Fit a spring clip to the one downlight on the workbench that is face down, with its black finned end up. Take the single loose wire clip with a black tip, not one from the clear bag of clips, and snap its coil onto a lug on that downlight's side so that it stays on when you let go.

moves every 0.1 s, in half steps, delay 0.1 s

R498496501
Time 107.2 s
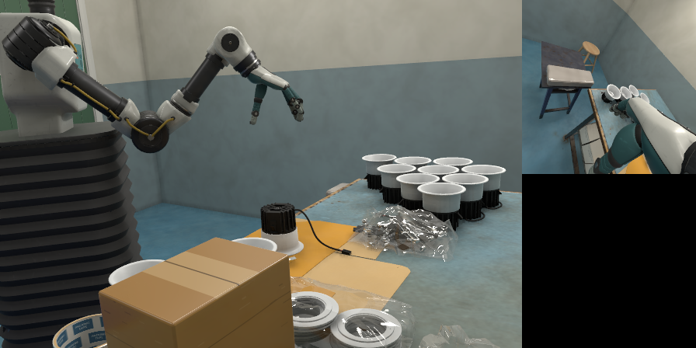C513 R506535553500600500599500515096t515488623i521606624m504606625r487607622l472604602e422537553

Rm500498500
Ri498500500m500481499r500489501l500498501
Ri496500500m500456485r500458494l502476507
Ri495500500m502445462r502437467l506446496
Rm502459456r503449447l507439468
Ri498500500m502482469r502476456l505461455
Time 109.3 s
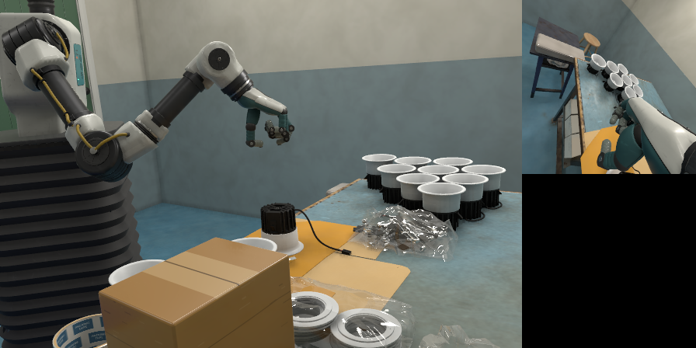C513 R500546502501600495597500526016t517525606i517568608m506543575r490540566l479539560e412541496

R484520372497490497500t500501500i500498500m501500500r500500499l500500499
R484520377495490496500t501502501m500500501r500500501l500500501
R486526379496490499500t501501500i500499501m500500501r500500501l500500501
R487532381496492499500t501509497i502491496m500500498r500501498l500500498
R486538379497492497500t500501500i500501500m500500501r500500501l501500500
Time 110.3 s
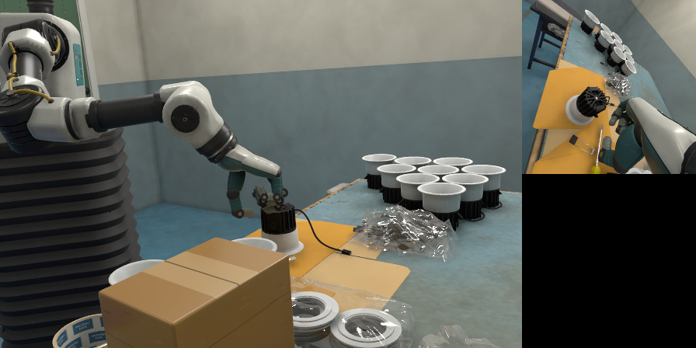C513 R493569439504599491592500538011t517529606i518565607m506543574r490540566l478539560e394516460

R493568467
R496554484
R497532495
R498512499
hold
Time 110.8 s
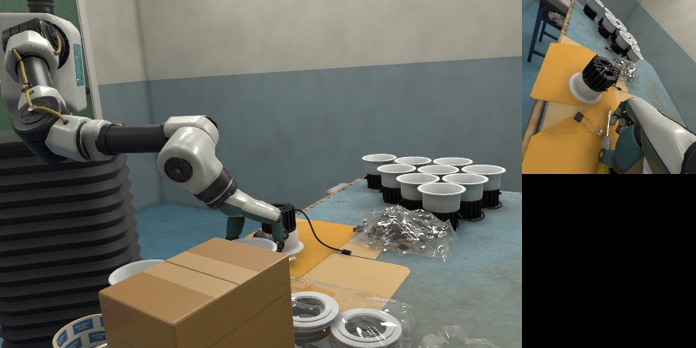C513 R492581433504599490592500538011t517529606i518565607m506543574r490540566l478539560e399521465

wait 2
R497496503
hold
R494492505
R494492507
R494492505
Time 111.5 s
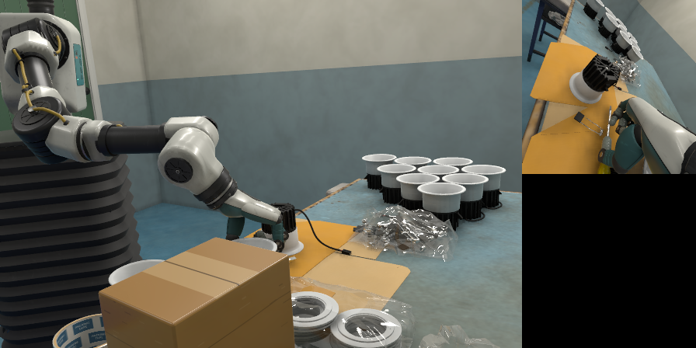C513 R492581434504599490592500538011t517529606i518565607m506543574r490540566l478539560e399521464

hold
hold
Rt500501500i500499500
R499504504t500502499
R501512504t501506498i501495498m500500498r500500498l501500498
R500518506t500502499i500498499m500501500r500500499l501500500
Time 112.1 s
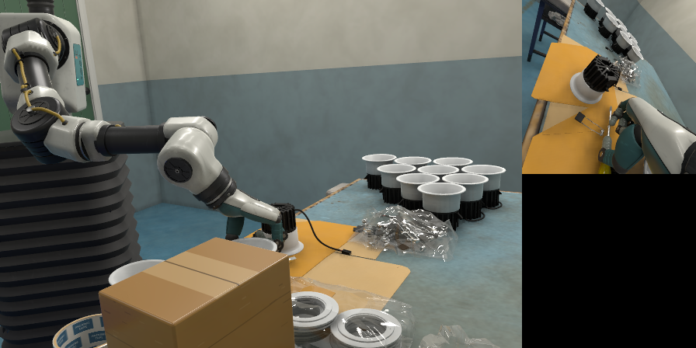C513 R492582434504599490593500538009t518530606i518564607m506543574r490540566l478539560e399521464

R501518504t500505498i500495498m500500498r500500498l500500498
R499516504t499498501i499502501m500500501r500500501l500500501
R497512503
R495504503500502500500
Rt501497502i500501501
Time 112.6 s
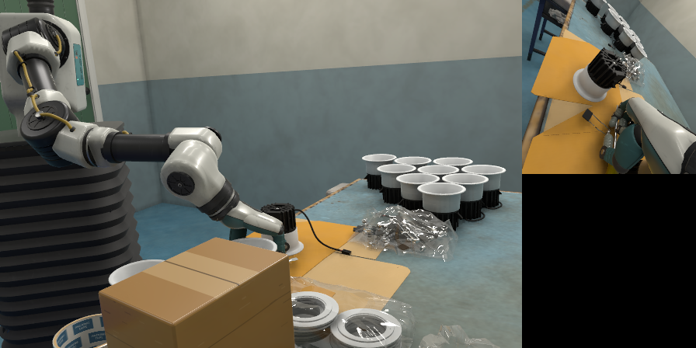C513 R493586434504599490593500538006t517532605i518564607m506543574r490540566l479539560e401524467

hold
hold
hold
hold
R498494501
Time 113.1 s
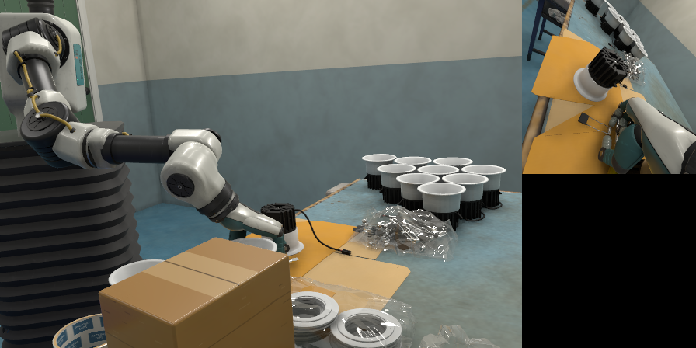C513 R493587435504599491593500537009t518530607i518564608m506543574r490540566l479539560e401524467

R498492499
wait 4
R497496503
R496498505
R496500505
Rt499505500i500495500
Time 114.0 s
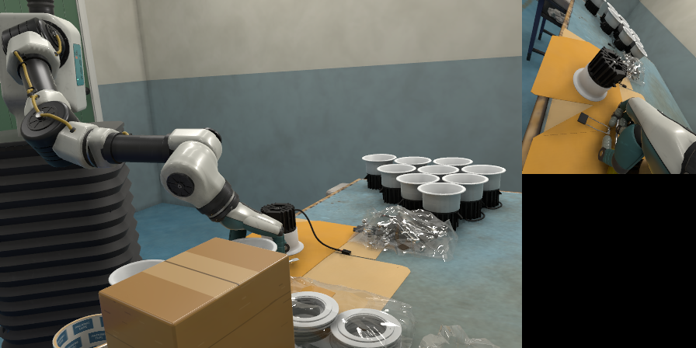C513 R493587434504599491593500537009t518530607i518564608m506543574r490540566l479539560e401524467

hold
Rt500505500i501495500
Ri500495500
Rt500498499i500499499
R498498501t500500498i500497498m500500499r500500499l500500499
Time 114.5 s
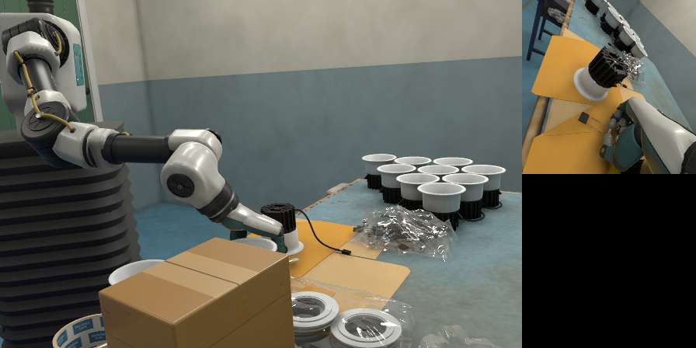C513 R493587434504599491593500537002t517534607i518559608m506543574r490540566l479539560e401524467

Rt501503497i501496497m500500497r500500497l501500497
Rt501505498i501495498
R495498503t501506498i501494498m500500497r500500497
Rm500500497r500500497l501500497
Rm500500497
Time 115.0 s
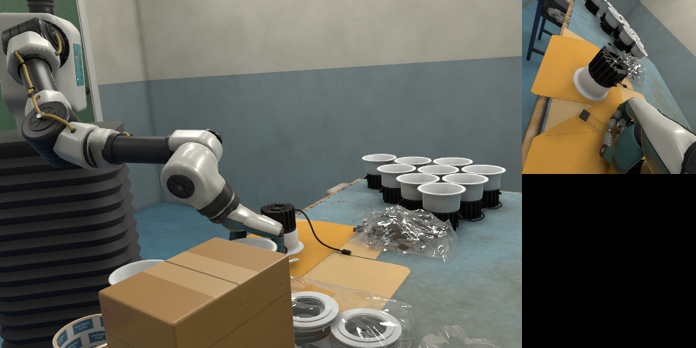C513 R493587434504599491593500537001t518534606i518558608m506543570r490540562l479539556e401524468

Ri501494497m500500497r500500497
Rm500500497r500500497l500500498
hold
Rt500505498m500500497r500501498l500501498
hold
hold
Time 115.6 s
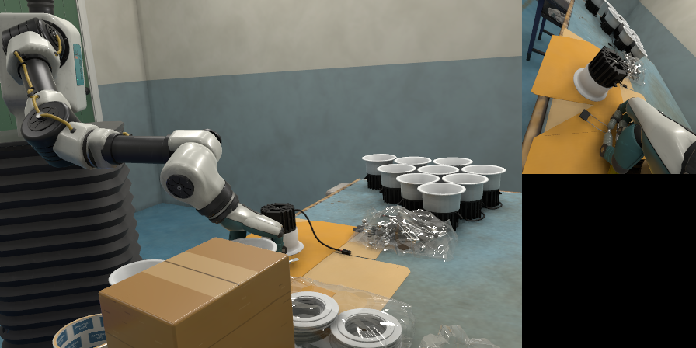C513 R493587434504599491593500537001t518534606i518558608m506543565r491540558l479540552e401524468

R499484504m500501498r499501499l500501499
R500466506
R502442509
R502428515m500501500r500501499l500501499
R508408529
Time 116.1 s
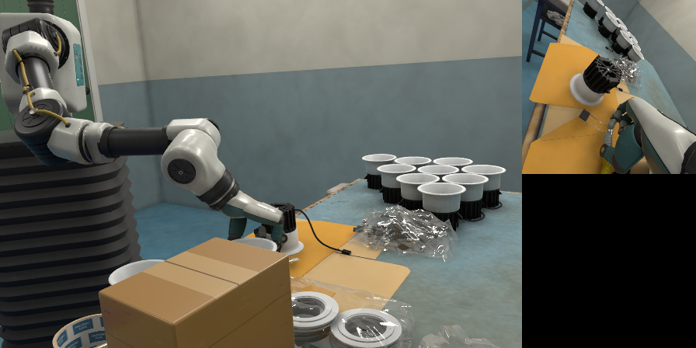C513 R493580435504599490593500537002t518534606i518558608m506544563r490541557l479541551e399522465

R514400546498504499500
R519404562492518498500
R522420573487532496500
R520442573477536493500
R520462566469536493500
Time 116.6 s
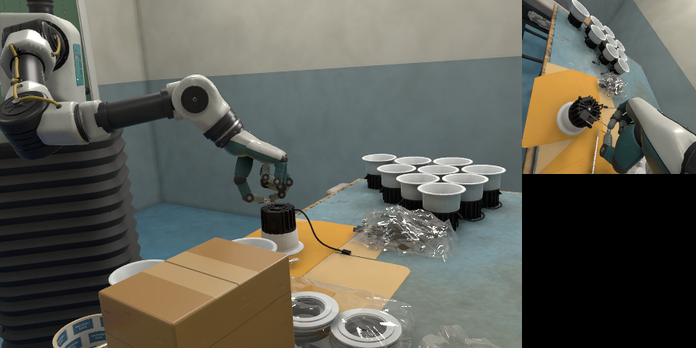C513 R498559448504598483597500523002t518534606i518558608m506545563r490542556l478542551e394518460

R520476560464534496500
R520484560461534497500
R518490558460534501500
R517496557458532502500
R518502558457530506500
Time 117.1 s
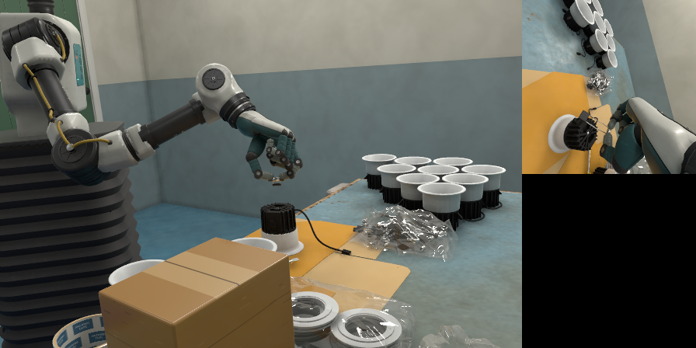C513 R503554462497588453600499493002t518534606i518558608m506545563r490542556l478542551e405539485

R517518557453530509500
R518534553453530511500
R513552535457522512500
R504562514466512511500
R495556494479506508500
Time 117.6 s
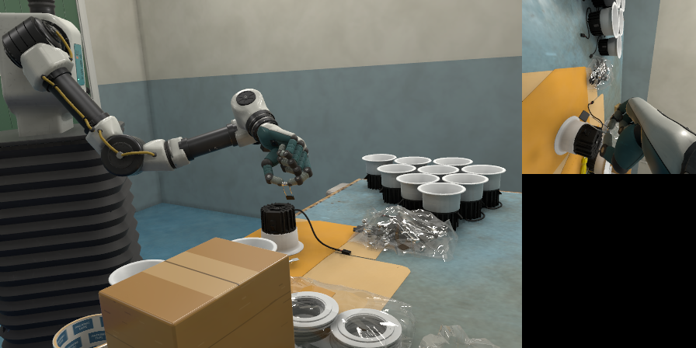C513 R506561472478564427596500470002t518534606i518557608m506545563r490542556l478542551e417545517

R493540488t499504498r500501499
R495520490t499502499i501496498r500501500
Ri501497499m500499502r500500501l500499501
Rr500499502l500499502
Rm500499503r500499502
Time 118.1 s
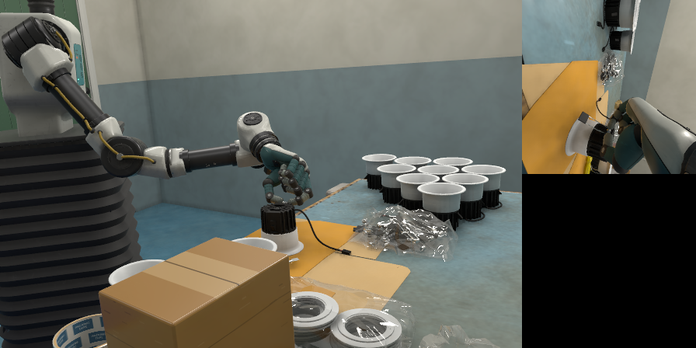C513 R505568470475559423595500469002t517534606i519558608m506544564r490542557l478541552e416546518

Rt500501500r500500502l501500502
hold
hold
hold
R498498501498500499500
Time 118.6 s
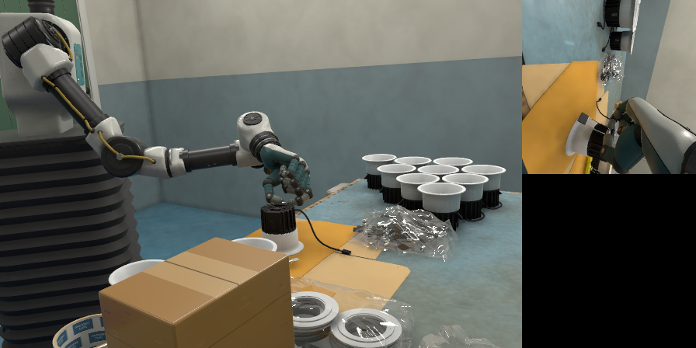C513 R505568470475559423595500469002t517534607i519557608m506544566r490542559l479541553e416546518

hold
hold
hold
R497500497
R495506494
R492510491
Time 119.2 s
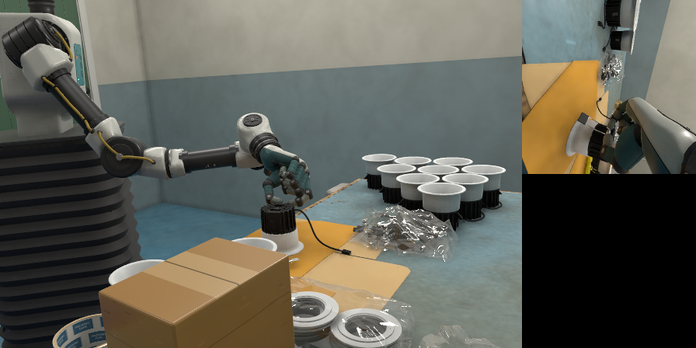C513 R505569469475559423595500469002t517534607i519557608m506544566r490542559l479541553e416546518

R492510493
R493508496
R496506499
R498506501
R498508501t501503499i500497498
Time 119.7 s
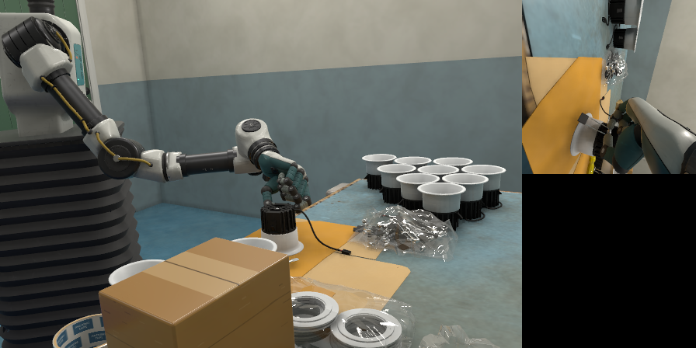C513 R504572468475559423595499469002t517534606i519557608m506544566r490542559l479541553e414547517

R498508501i500496498
R498508499r500500499
R498506499
R498508499t502504498m500500499l500500499
Rt502505498i501494497
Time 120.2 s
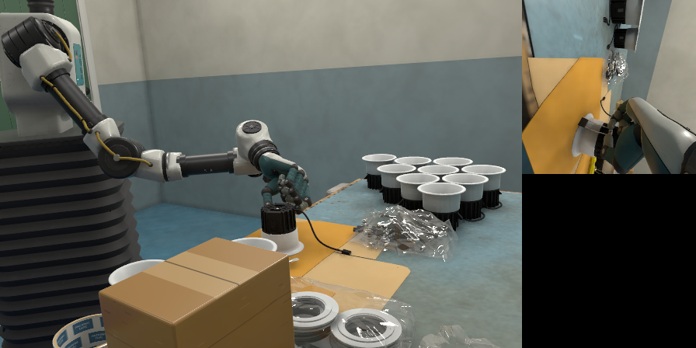C513 R504572468475559423595499469002t516533607i518558608m506544566r490542559l479541553e415546517

Rm500501498r499501498
Rt503506498m500501498l500501499
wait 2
R496502501
R496498501
R498494499
R498490499
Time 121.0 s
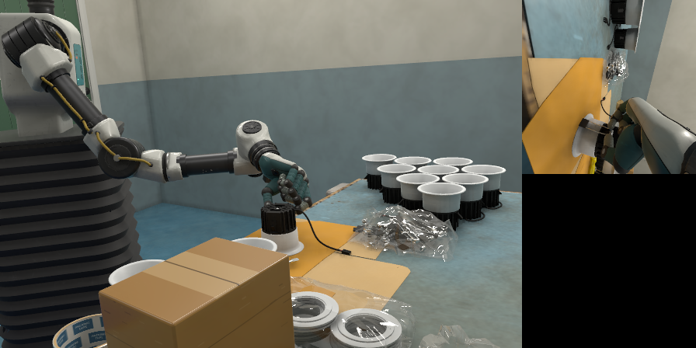C513 R504572468475559423595500469003t516533607i518558608m507545564r490543557l478542552e415547517

hold
R498490501
hold
hold
hold
